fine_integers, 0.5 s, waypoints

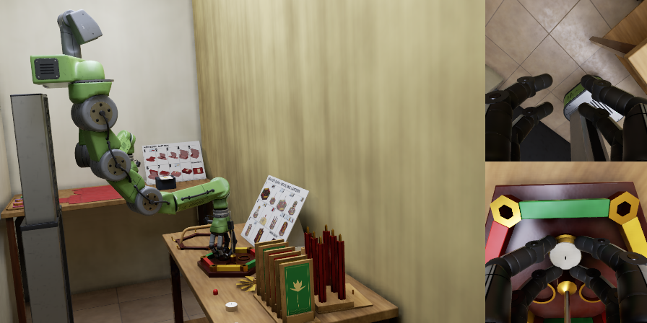R 504 -42 38, 1 -1 -100, 83 56 0, 19, tips 19 -18 146, 18 17 145, -18 11 145, -18 -12 145. L 223 592 200, -1 0 -100, 71 -71 0, 30, tips 18 23 147, 18 -23 147, -18 -23 147, -18 23 147. Base. Camera 54 -1760 642, 30 94 -14, 95 -31 -6
50424,-4229,3768,14618,27656,-79,1855,1937,-1759,14593,1842,1696,14538,-1842,1143,14522,-1842,-1235,14544,22271,59194,20035,29019,11991,-103,2997,1842,2314,14688,1842,-2283,14659,-1842,-2283,14659,-1842,2282,14658,0,0,0

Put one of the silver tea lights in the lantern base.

50195,-4262,5321,14549,27676,-126,4801,1840,-3214,14605,1842,3361,14610,-1842,3104,14581,-1842,-3248,14586,22293,59219,20015,29022,11992,-95,3006,1842,2299,14711,1842,-2319,14630,-1842,-2319,14630,-1842,2321,14629,-3,14,2
